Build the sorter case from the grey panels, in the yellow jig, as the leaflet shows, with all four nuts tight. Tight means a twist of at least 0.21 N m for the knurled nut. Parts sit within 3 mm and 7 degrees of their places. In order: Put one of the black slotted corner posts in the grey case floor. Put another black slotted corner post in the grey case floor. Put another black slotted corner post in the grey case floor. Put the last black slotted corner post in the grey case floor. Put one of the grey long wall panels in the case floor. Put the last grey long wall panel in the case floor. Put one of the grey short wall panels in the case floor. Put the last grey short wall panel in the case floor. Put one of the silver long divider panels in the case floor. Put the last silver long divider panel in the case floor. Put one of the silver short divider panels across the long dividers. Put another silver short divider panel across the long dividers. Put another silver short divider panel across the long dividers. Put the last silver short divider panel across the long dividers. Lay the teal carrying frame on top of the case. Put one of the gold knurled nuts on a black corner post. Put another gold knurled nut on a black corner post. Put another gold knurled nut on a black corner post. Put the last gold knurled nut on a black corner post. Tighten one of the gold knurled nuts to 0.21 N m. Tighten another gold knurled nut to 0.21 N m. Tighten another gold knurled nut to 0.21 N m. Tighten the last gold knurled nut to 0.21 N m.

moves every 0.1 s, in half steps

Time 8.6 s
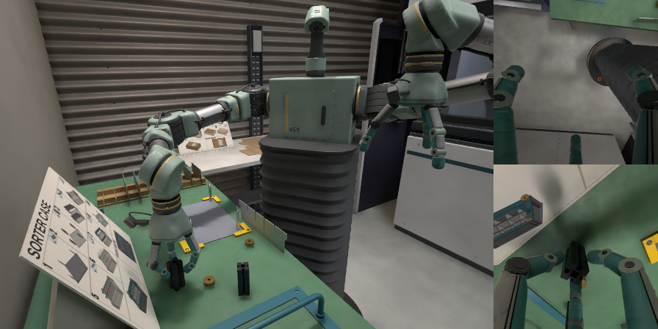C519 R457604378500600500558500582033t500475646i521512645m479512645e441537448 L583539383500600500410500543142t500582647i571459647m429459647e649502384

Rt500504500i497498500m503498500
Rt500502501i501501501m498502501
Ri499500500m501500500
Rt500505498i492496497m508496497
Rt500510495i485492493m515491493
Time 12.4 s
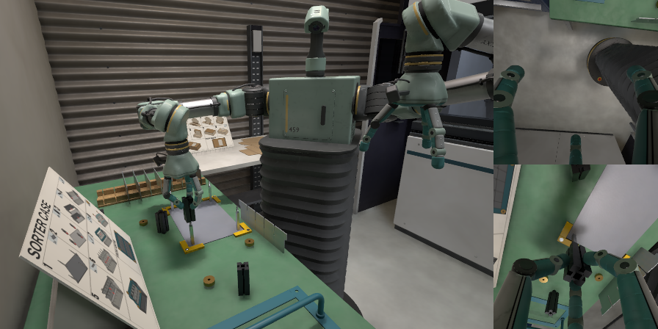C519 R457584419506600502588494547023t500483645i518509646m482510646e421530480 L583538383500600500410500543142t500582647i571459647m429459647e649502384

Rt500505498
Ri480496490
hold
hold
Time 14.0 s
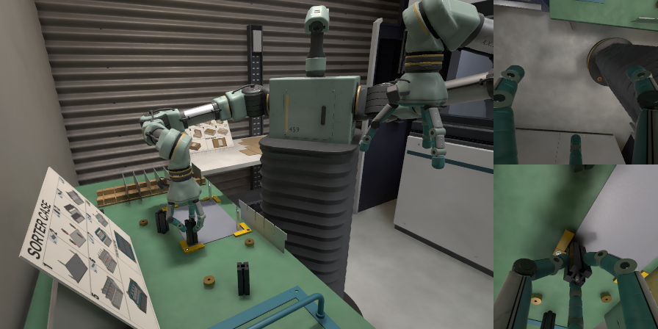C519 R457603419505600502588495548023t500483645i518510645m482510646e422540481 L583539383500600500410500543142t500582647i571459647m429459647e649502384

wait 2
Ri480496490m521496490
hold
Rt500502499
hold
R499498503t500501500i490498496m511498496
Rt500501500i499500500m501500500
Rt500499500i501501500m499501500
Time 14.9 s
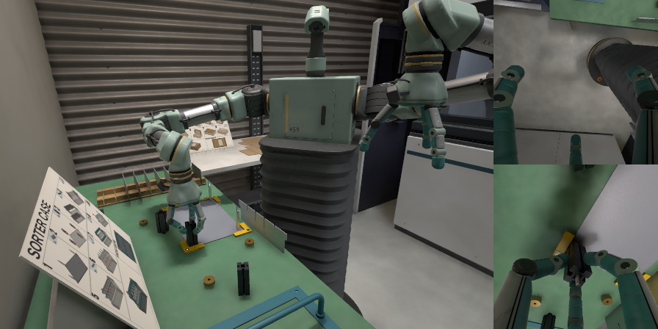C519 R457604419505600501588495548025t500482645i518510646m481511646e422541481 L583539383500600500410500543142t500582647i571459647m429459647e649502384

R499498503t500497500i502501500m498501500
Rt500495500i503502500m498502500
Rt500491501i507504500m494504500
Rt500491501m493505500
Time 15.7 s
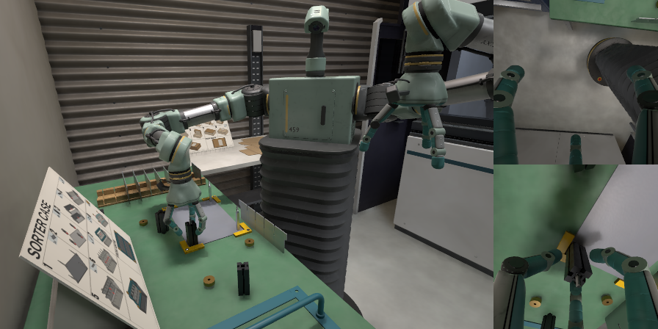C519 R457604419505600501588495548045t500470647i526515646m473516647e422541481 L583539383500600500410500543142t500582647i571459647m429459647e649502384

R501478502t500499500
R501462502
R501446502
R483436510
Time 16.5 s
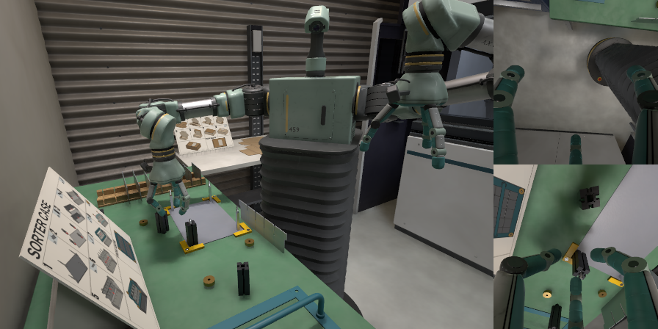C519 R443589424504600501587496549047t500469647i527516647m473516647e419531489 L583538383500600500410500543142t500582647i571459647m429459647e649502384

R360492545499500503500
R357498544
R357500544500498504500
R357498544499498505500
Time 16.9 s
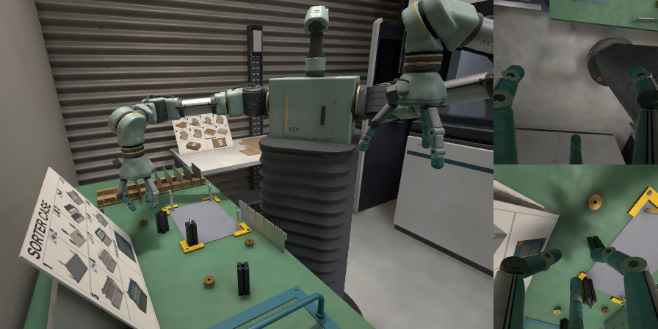C519 R419589430503600501587497549047t500469647i527516647m473516647e417529500 L582538383500600500410500543142t500582647i571459647m429459647e649502384

R358498546
R359498548
R359498548500500504500
R369502542
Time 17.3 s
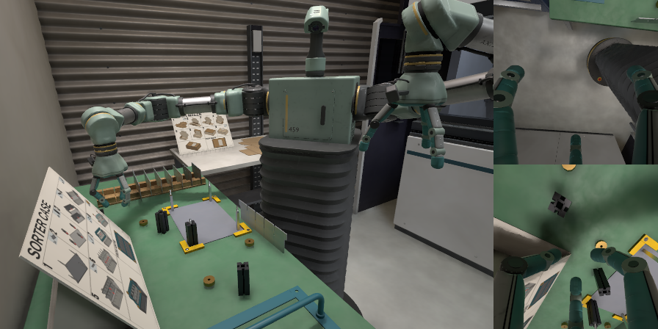C519 R396589438502600500587498549047t500469647i527516647m473516647e416527505 L582538383500600500410500543142t500582647i571459647m429459647e649502384

R387508536499498505500
R412514528
R439520519
R466518513
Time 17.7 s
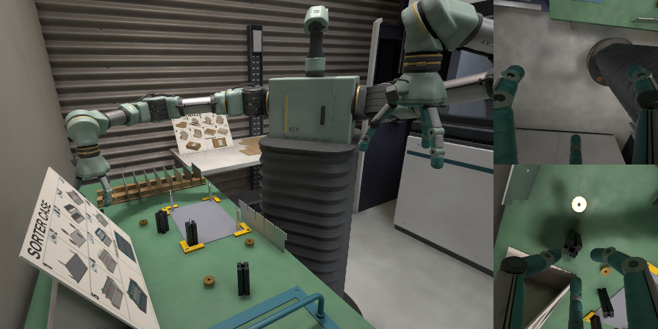C519 R381592442500600500586500550047t500469647i527516647m473516647e416528504 L582538383500600500410500543142t500582647i571459647m429459647e649502384

R485512506
hold
hold
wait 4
R504496500
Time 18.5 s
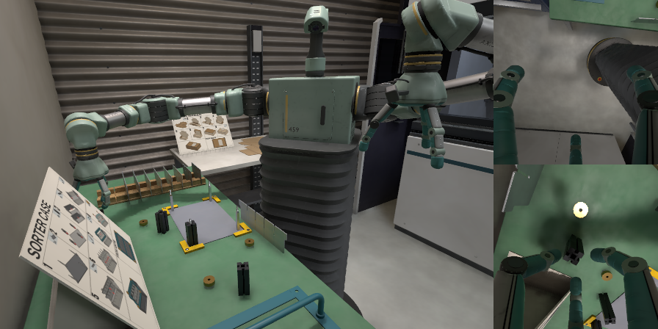C519 R380594442500600500586500550047t500469647i527516647m473516647e416528504 L582538383500600500410500543142t500582647i571459647m429459647e649502384

hold
hold
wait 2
R502506499
R501518497
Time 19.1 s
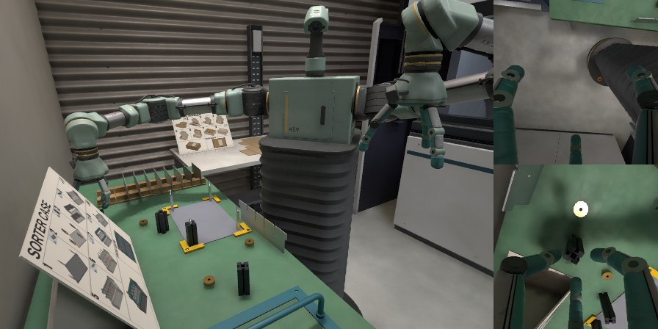C519 R380594442500600500586500550047t500469647i527516647m473516647e416529503 L582538383500600500410500543142t500582647i571459647m429459647e649502384

R501530497
R502534499
R503536501
R502534503
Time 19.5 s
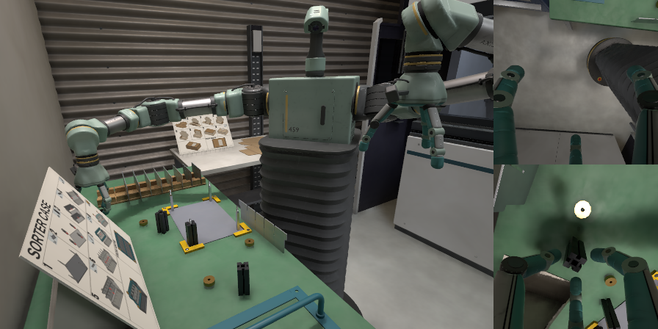C519 R380599442500600500587500550047t500469647i527516647m473516647e417531502 L582538383500600500410500543142t500582647i571459647m429459647e649502384

R502530503
R502524503
R503514501
hold
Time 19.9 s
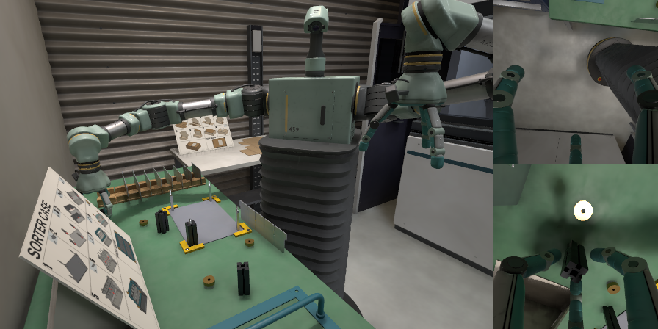C519 R380604442500600500586500550047t500469647i527516647m473516647e417533502 L582538383500600500410500543142t500582647i571459647m429459647e649502384

hold
hold
Rt500504500i496497500m503498500
Rt500512500i489494500m510494500
Rt500509500i492495500m508495500
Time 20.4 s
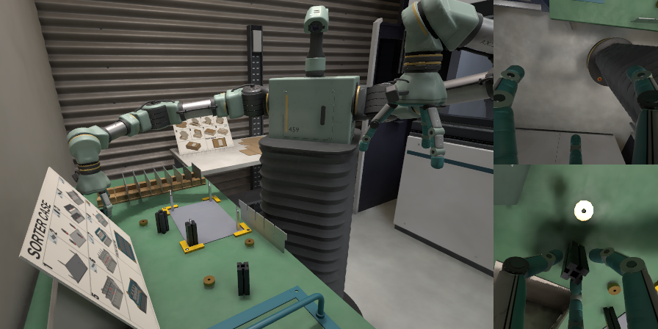C519 R380604442500600500586500550039t500473647i524514647m476514647e417533502 L582538383500600500410500543142t500582647i571459647m429459647e649502384

Rt500504498i494496497m506496498
Rt500503500i498499500m501500500
Rt500506498i493496497m506497497
Rt500511497i487493495m513493495
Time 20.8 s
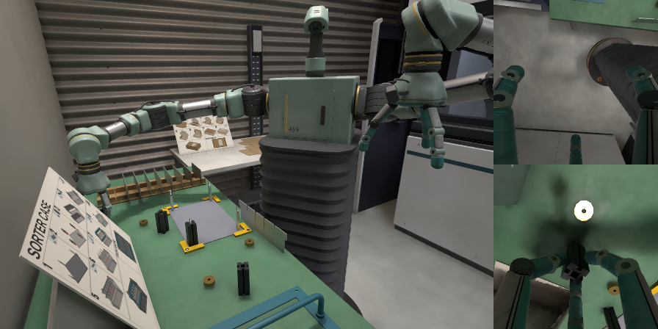C519 R380604442500600500586500550028t500480646i519511647m480511646e417533502 L582538383500600500410500543142t500582647i571459647m429459647e649502384

Rt500514494i481489490m519489491
Ri481491490m518490491
Rt500510495m518492491
Rm518494491
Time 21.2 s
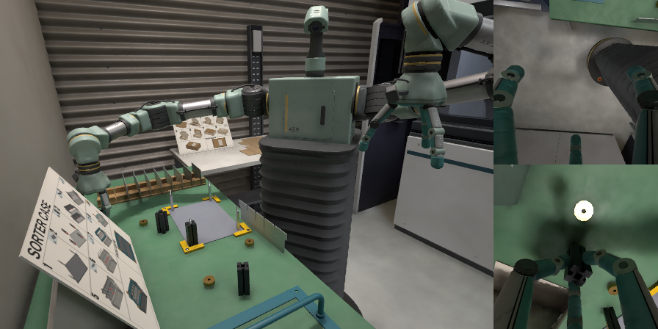C519 R380605442500600500587500550022t500484645i518508646m482508646e417533502 L582538383500600500410500543142t500582647i571459647m429459647e649502384

Rt500508496
Ri481493490
hold
hold
R504482502
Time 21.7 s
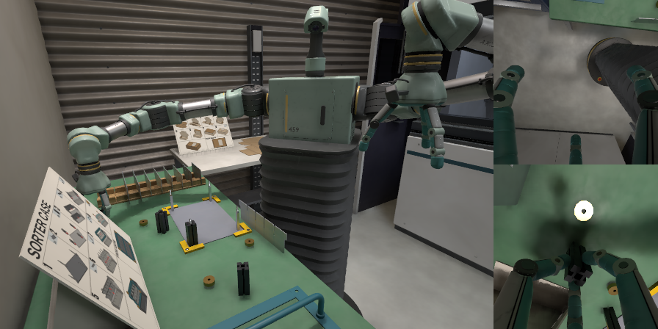C519 R380604442500600500587500550022t500484645i518508646m482509646e417533502 L582538383500600500410500543142t500582647i571459647m429459647e649502384

R507464505i480494490m519495491
R525440515
R548424530
R576422546500502500500
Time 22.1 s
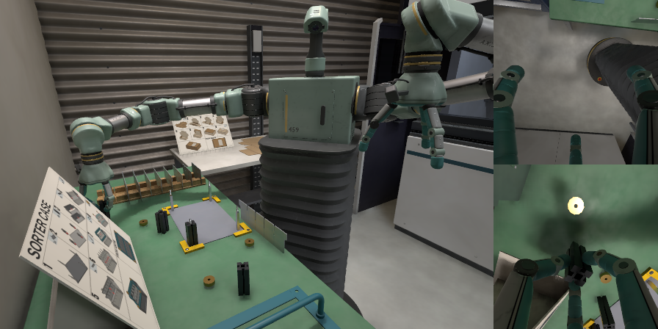C519 R384596444500600500587501550021t500484645i518508646m482509646e416530506 L582538383500600500410500543142t500582647i571459647m429459647e649502384

R594428558
R608440566i480495490m519496491
R612446569
R615450570501502497500
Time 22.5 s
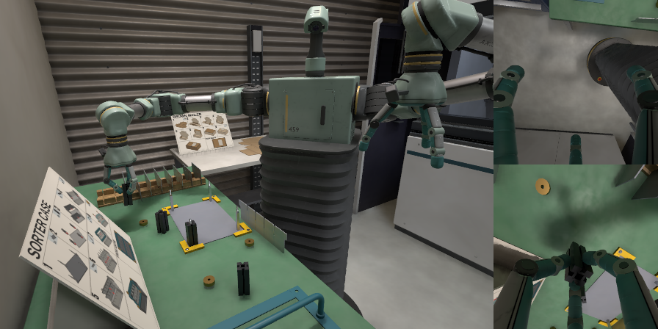C519 R400586455499600500587501549021t500485644i518509646m482509646e417526522 L582538383500600500410500543142t500582647i571459647m429459647e649502384

R615450570t500507497
R618452570t500506497i480495490
R619458572500502500500
R608468566
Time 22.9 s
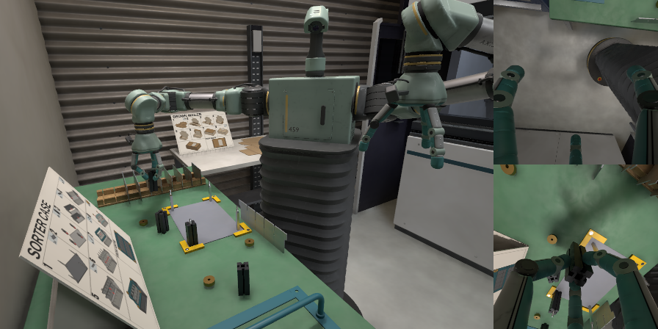C519 R419579466499600499588501548022t500485644i518509646m482509646e420523536 L582538383500600500410500543142t500582647i571459647m429459647e649502384

R593482557
R566502538501502497500m520496491
R541516522
R519516509t500505498i479496490
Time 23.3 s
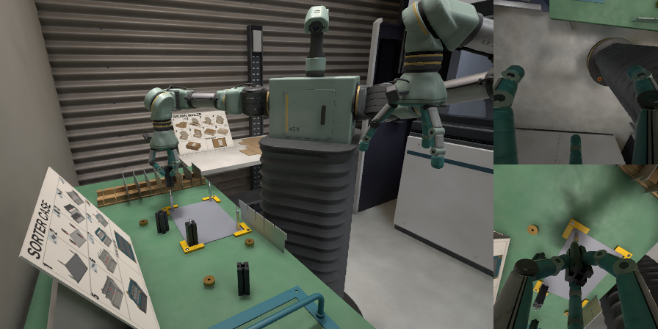C519 R429580472499600500588501548022t500485644i518509646m482510646e423523542 L582538383500600500410500543142t500582647i571459647m429459647e649502384

hold
hold
Rm520496491
hold
hold
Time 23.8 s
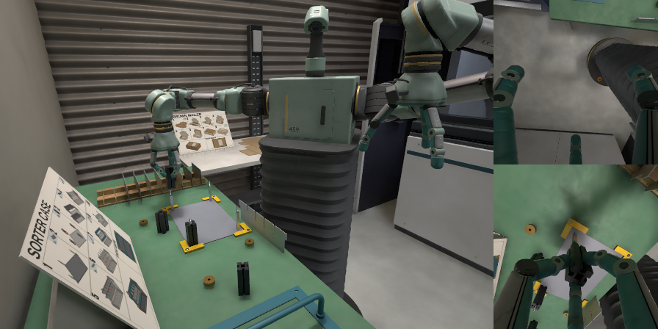C519 R429580472500600500588500547022t500485645i518509646m482510646e423523543 L582538383500600500410500543142t500582647i571459647m429459647e649502384

R498498501501500497500t500504498
R495502499503500494500
R489504497506502490500m520497491
R491506496506502490500
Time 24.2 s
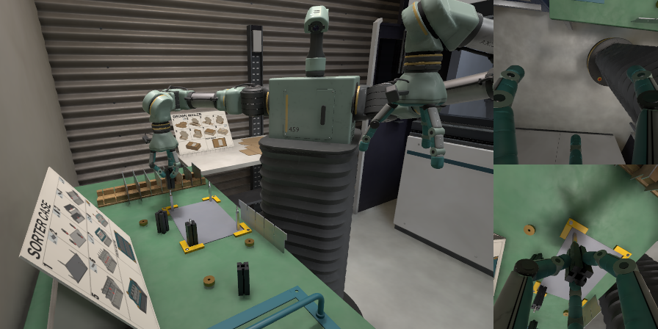C519 R429581472503600501588497547022t500485645i518509646m482510646e422523542 L582538383500600500410500543142t500582647i571459647m429459647e649502384

R495508499
R500510500i478496490
R501510502t500503499
R501510502
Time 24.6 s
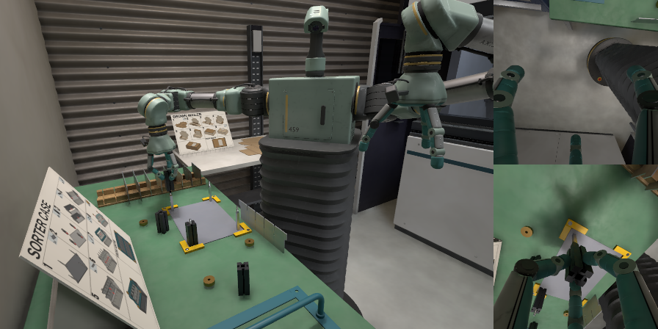C519 R428583471506600503588494547022t500485645i518509646m482510646e422523541 L582538383500600500410500543142t500582647i571459647m429459647e649502384

R501512502
R503510501m521497490
R503506501
Ri478497490m520497491
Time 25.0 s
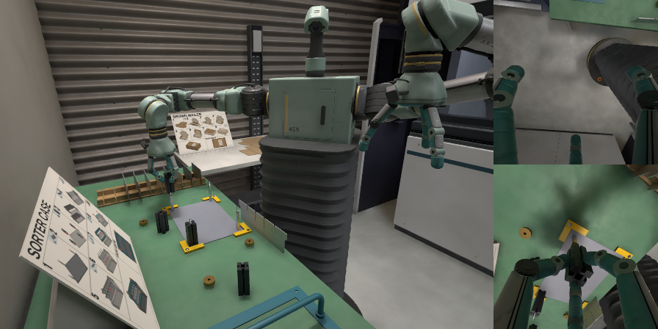C519 R428585471506600503588494547022t500484645i518509646m482510646e422524541 L582538383500600500410500543142t500582647i571459647m429459647e649502384

hold
hold
R503506501498498501500t500502499
R503518501i479496490
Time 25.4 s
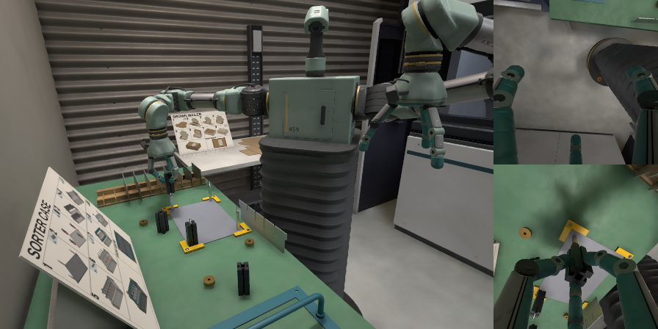C519 R428586471506600502588494547022t500485645i518510646m482510646e422524541 L582538383500600500410500543142t500582647i571459647m429459647e649502384

R502532499498498501500
R502542499498498501500
R502548499
R502548499i478496489m521497490
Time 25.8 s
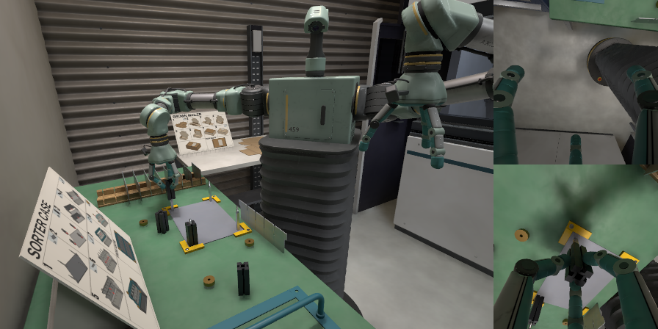C519 R428592471505600502588495548022t500484645i518510646m482510646e422525540 L582538383500600500410500543142t500582647i571459647m429459647e649502384

R503548501
R503546501
R503540501
R503534501
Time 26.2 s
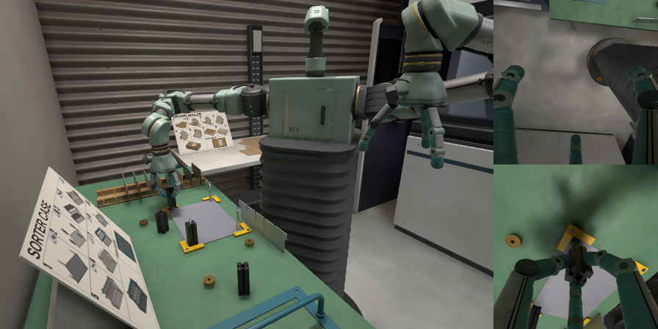C519 R428600471505600502588495548022t500484645i518510646m482510646e421526539 L582538383500600500410500543142t500582647i571459647m429459647e649502384

R501524502
R501516502
R501508502498500501500
hold
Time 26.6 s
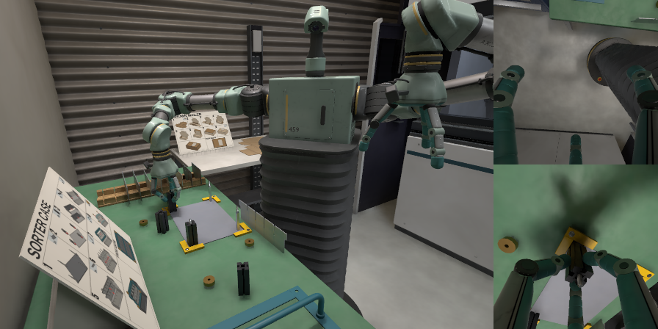C519 R428604471505600501588495548022t500485645i518510646m482510646e421527539 L582538383500600500410500543142t500582647i571459647m429459647e649502384

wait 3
Rt500501500i489497496m511498496
Rt500499500i499500500m501500500
Rt500498500i501501500m499501500
Rt500497500i502501500m498501500
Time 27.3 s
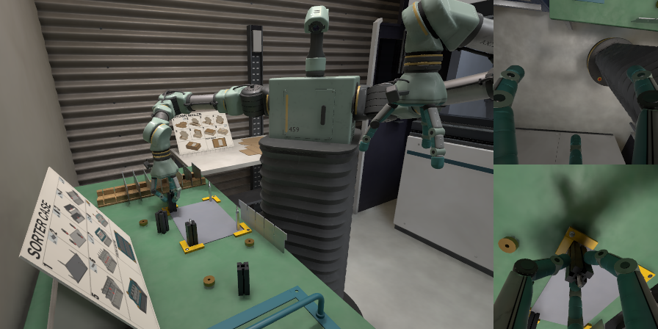C519 R428604471505600501588495548025t500483645i520510646m480511646e421527539 L582538383500600500410500543142t500582647i571459647m429459647e649502384

Rt500496500i503502500m497502500
Rt500490501i507505500m493504500
Rt500489501i507505500m493505500
Rt500491501i505503500m496503500
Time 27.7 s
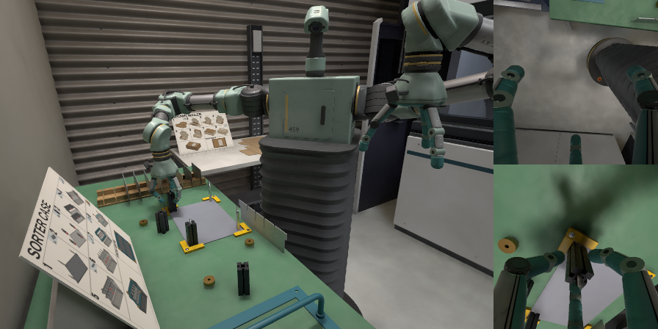C519 R428604471505600501588495548042t500473646i526515646m474515646e421527539 L582538383500600500410500543142t500582647i571459647m429459647e649502384

hold
hold
R503490501t500499500
R503480501
R503464501
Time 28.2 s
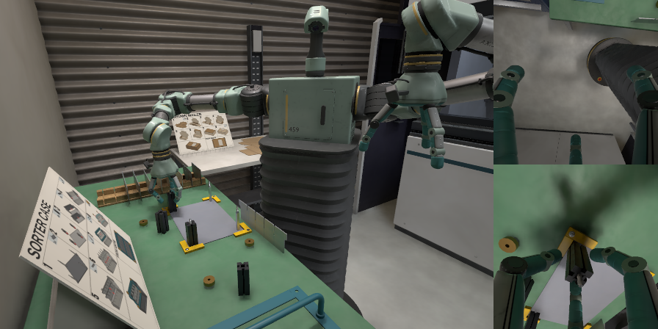C519 R428603471505600501588495548046t500470646i527515646m473515646e421526539 L582538383500600500410500543142t500582647i571459647m429459647e649502384

R504450502
R512436488500502500500
R526426466501506502500
R544430437501508502500
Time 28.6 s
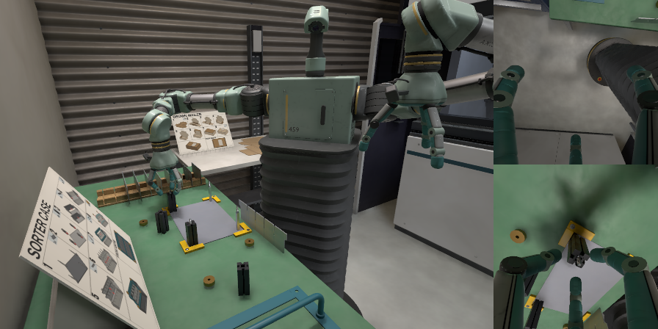C519 R429594469505600501588495547046t500470646i527515646m473515646e421525539 L582538383500600500410500543142t500582647i571459647m429459647e649502384

R562450413501512502500e472508396
R575472398501514502500e472508373
R582488390501516502500
R585494388499516503500
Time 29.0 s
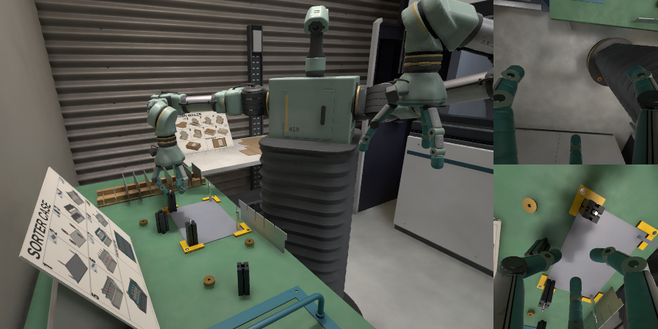C519 R440588454504600501591496540046t500470646i527515646m473515646e417527521 L582539383500600500410500543142t500582647i571459647m429459647e649502384

R586496390498514501500
R586496390498514501500
R583498392498516501500
R582500390499516503500
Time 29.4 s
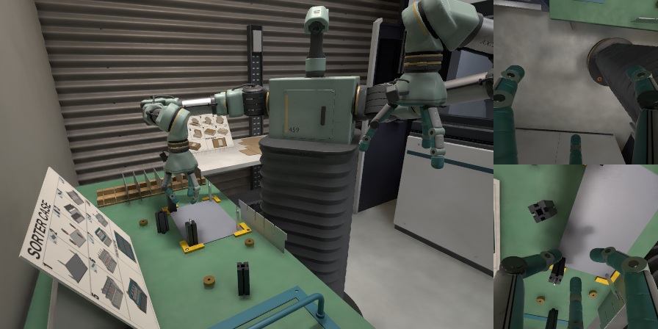C519 R453588436503600501594497533046t500470646i527515646m473515646e417529497 L582538383500600500410500543142t500582647i571459647m429459647e649502384

R583500389498516501500
R583500389498514501500
R583500389498516501500
R582500390499516503500
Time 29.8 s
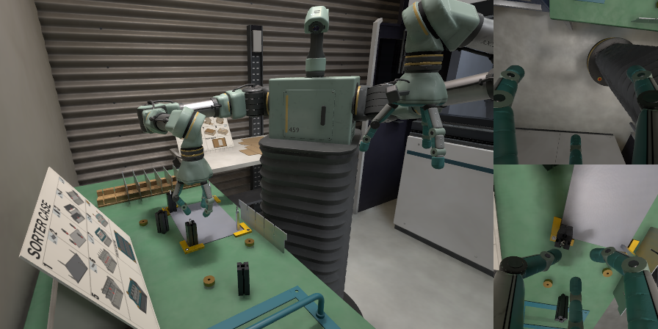C519 R466589417502600500597498524046t500470646i527515646m473515646e423532474 L583539383500600500410500543142t500582647i571459647m429459647e649502384

R580498391499516503500
R580496391499514503500
R581494388498514501500
R581494388498516501500
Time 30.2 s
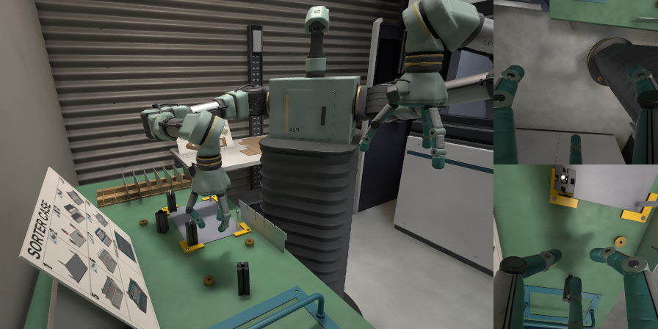C519 R479589399501600501599499516046t500470646i527515646m473515646e435533454 L583539383500600500410500543142t500582647i571459647m429459647e649502384

R582496387498516501500
R577500395498514501500
R568506410498512501500
R553512432498510501500
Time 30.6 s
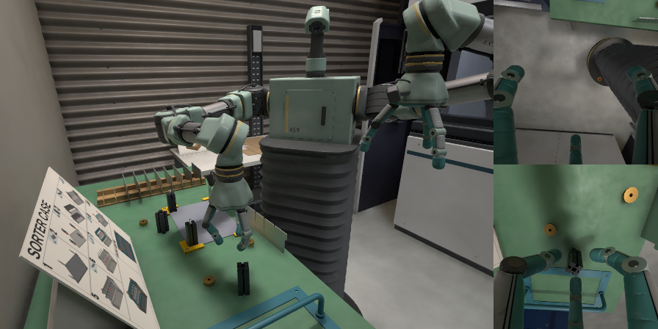C519 R492589381500600501600500507046t500470646i527515646m473515646e450532438 L583539383500600500410500543142t500582647i571459647m429459647e649502384

R534518455498508501500
R520518475
hold
R503506498
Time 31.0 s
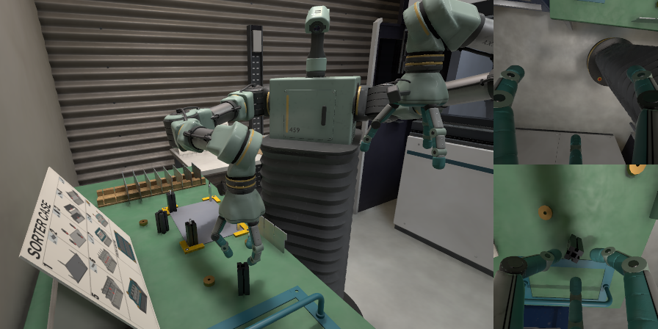C519 R496592374500600501600500504046t500470646i527515646m473515646e457534433 L583539383500600500410500543142t500582647i571459647m429459647e649502384

hold
hold
hold
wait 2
R496498505
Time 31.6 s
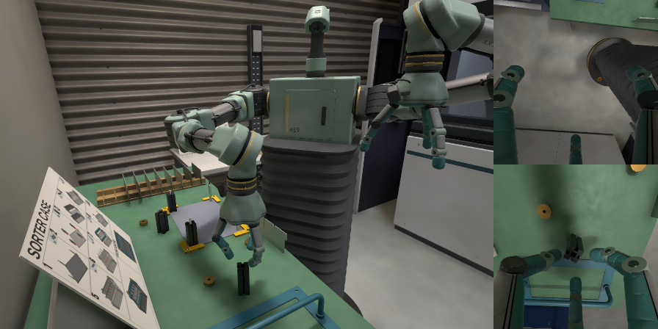C519 R497592374500600500600500504046t500470646i527515646m473515646e458534433 L583539383500600500410500543142t500582647i571459647m429459647e649502384

R494498506
hold
hold
hold
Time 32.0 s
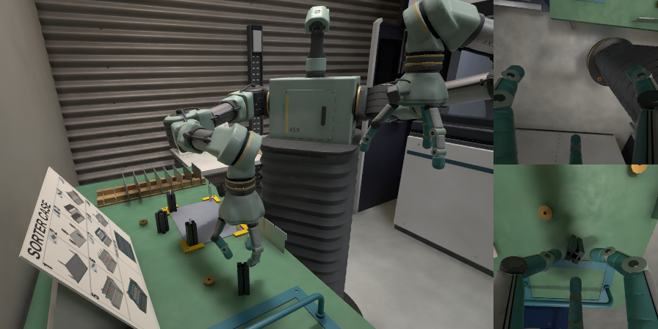C519 R496592374500600500600500504046t500470646i527515646m473515646e457534433 L583539383500600500410500543142t500582647i571459647m429459647e649502384

R501508502500498500500
R500520500500496500500
R502534499500494500500
R500540500500492500500
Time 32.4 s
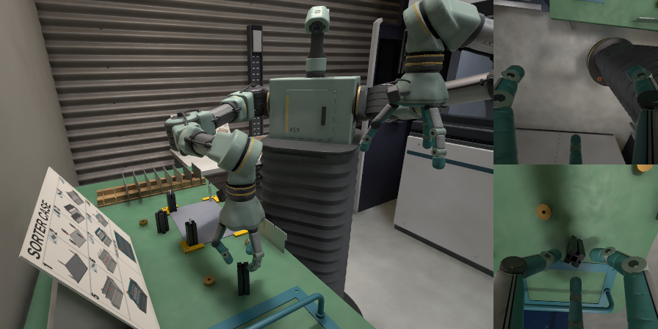C519 R496596374500600500600500506046t500470646i527515646m473515646e458536433 L583539383500600500410500543142t500582647i571459647m429459647e649502384

R501542502
R499542503
R499536503
R498528504
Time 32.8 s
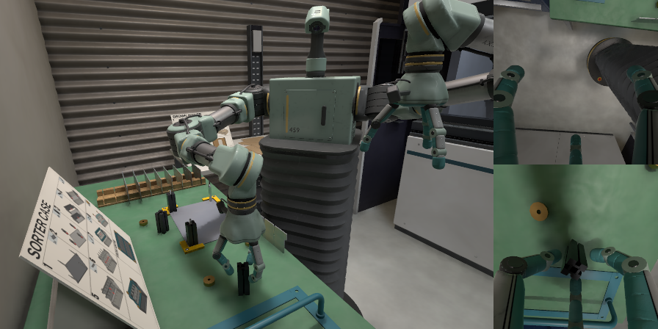C519 R496603374500600501600500508046t500470646i527515646m473515646e459540433 L583539383500600500410500543142t500582647i571459647m429459647e649502384

R498518504
hold
hold
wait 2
R499496503t500507500i493497500m507496500
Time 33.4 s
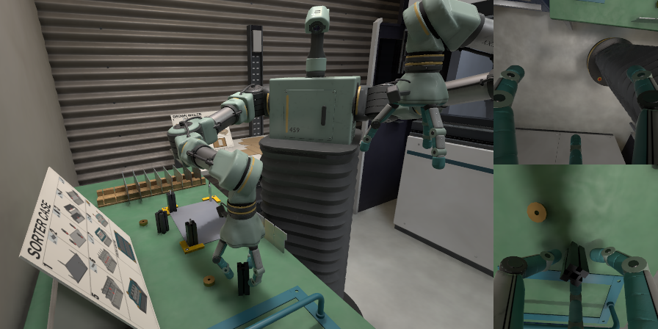C519 R496605374500600501600500508046t500470646i527515646m473515646e459542433 L583539383500600500410500543142t500582647i571459647m429459647e649502384

R499494503t500511500i490495500m510494500
Rt500508500i493496500m507496500
Rt500503499i495497498m505497498
Rt500506497i490494495m510494495
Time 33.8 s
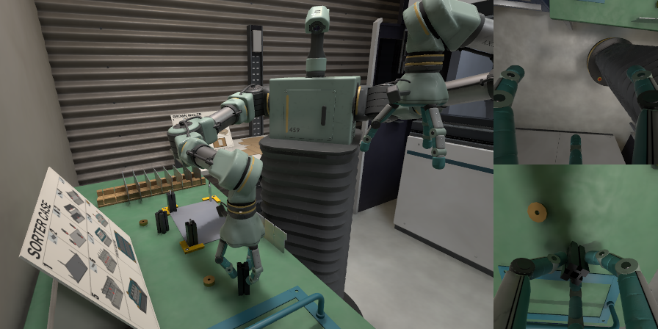C519 R496605374500600501600500508029t500478646i520511647m480511647e459542433 L583539383500600500410500543142t500582647i571459647m429459647e649502384

Rt500512494i484491491m516491491
Ri484492492
hold
R499488503t500508497i484494493m515494493
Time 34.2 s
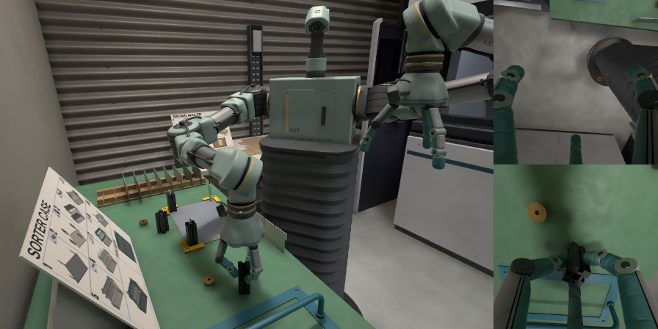C519 R496605374500600501600500508024t500482644i518509645m482509645e459542433 L583539383500600500410500543142t500582647i571459647m429459647e649502384

R499476503
R502456508500494500500
R506434518498482501500m516495493
R512420528498470501500
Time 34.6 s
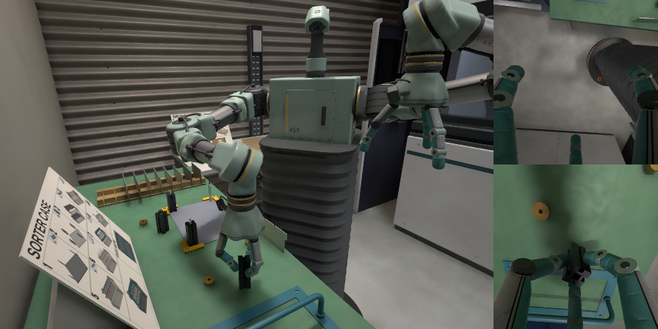C519 R496599374499600500599500511023t500482645i518509645m482509645e458538433 L583539383500600500410500543142t500582647i571459647m429459647e649502384

R513418539500462500500
R517422545500456500500
R519426549502456499500
R519430549499454498500i483495492m516495493
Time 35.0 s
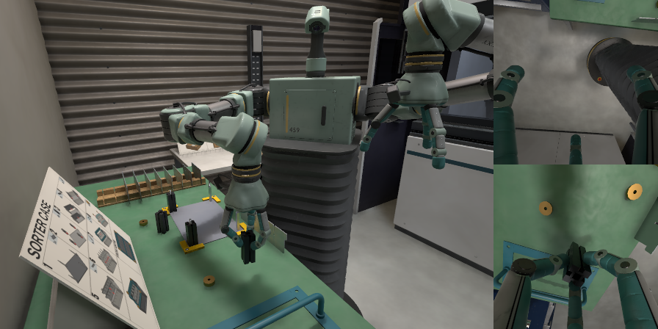C519 R499587380499600500594501534023t500482644i518509645m482509645e454529435 L583539383500600500410500543142t500582647i571459647m429459647e649502384

R519432549499454498500
R518438547500458500500
R516446544500462500500
R512456537502470499500t500506497
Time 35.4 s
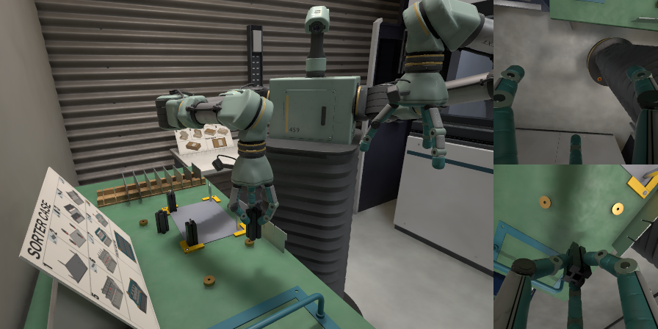C519 R503577387500600499583501555023t500483644i518510645m482509645e451521436 L583539383500600500410500543142t500582647i571459647m429459647e649502384

R507468528502478499500m517495492
R505478520502486499500i483495492m517496492
R503486512500492500500
R501492506
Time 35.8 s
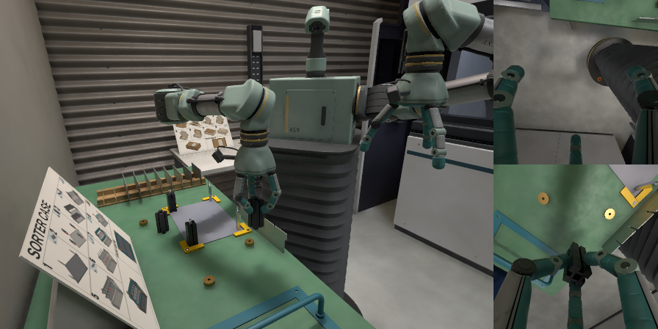C519 R504573391500600500577500564023t500483644i518510645m482510645e451518437 L583539383500600500410500543142t500582647i571459647m429459647e649502384

hold
hold
B499500499
B492497493
